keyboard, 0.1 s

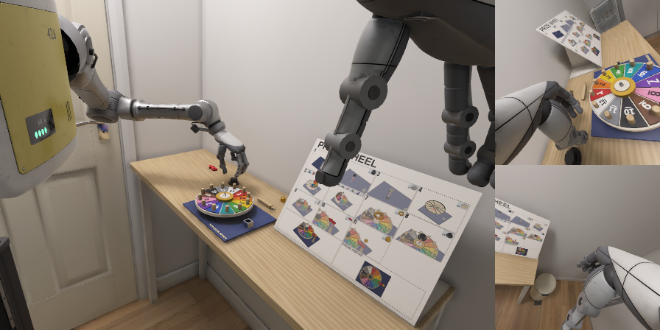R 123 80 214, 0 100 0, 99 0 16, 104, tips 9 -10 133, 25 112 135, 7 113 135, -11 113 131. L -36 432 996, 2 100 -1, -93 2 37, 34, tips 15 -26 134, 26 -76 135, 7 -77 135, -11 -43 70. Base. Camera 519, 2 38 93, 100 -5 0

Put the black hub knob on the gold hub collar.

L> d2 f6 w18 e1 z5 index 0 0 -1
